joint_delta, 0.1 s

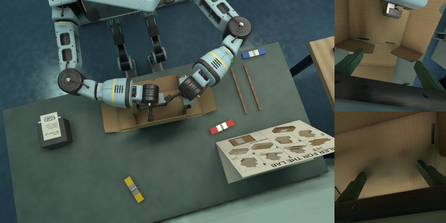R joints 115 13 -89 85 83 -89 74, 527 -16 815, 0 0 -100, -4 -100 0, 109. L joints 123 28 -86 87 101 -101 -33, 524 132 902, -20 0 -98, -98 6 20, 110. Torso joints 336. Base. Camera 805 -29 1986, -20 6 -98, 26 97 1

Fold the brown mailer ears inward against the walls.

R490501494496495510497501 L491516499537494511519501 T499 B500500500
